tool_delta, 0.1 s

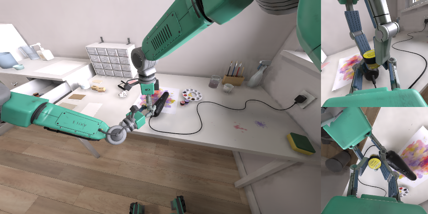R -53 342 391, 0 100 -1, -9 1 100, 33. L -43 368 407, 63 0 78, 78 0 -63, 17. Base. Camera 568, 0 67 74, 100 0 0

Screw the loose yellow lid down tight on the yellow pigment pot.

R499501500500500501467 L500500499502500500537
